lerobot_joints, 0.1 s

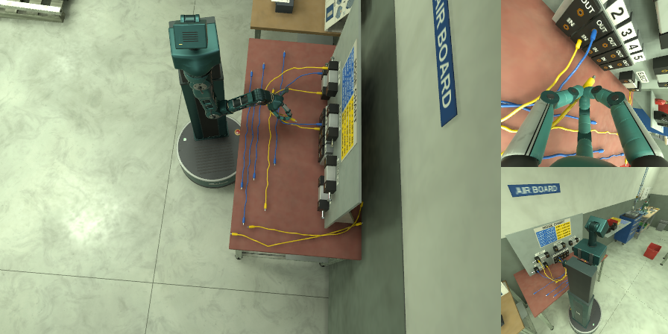R joints -85 1 124 13 -84 81, 162 438 147, 51 61 -61, 86 -31 40, 0, tips 0 -10 153, 5 3 152, -9 5 154. Torso joints 718. Base. Camera 1028 38 2122, -29 7 -95, 15 99 3
{"j1.pos": -84.6, "j2.pos": 1.2, "j3.pos": 124.2, "j4.pos": 13.1, "j5.pos": -83.6, "j6.pos": 81.1, "grip.pos": 0, "thumb_x.pos": 0.0, "thumb_y.pos": -9.9, "thumb_z.pos": 153.2, "index_x.pos": 5.0, "index_y.pos": 2.9, "index_z.pos": 151.5, "middle_x.pos": -8.7, "middle_y.pos": 5.0, "middle_z.pos": 153.7, "t1.pos": 718.5, "forward.pos": 0.0, "left.pos": 0.0, "turn_left.pos": 0.0}

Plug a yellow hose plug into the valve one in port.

{"j1.pos": -83.0, "j2.pos": 2.9, "j3.pos": 120.7, "j4.pos": 19.7, "j5.pos": -84.2, "j6.pos": 72.5, "grip.pos": 0, "thumb_x.pos": 0.0, "thumb_y.pos": -1.8, "thumb_z.pos": 149.2, "index_x.pos": -0.7, "index_y.pos": -0.3, "index_z.pos": 148.2, "middle_x.pos": 1.4, "middle_y.pos": -0.5, "middle_z.pos": 147.9, "t1.pos": 718.5, "forward.pos": 0.1, "left.pos": 0.0, "turn_left.pos": 0.0}
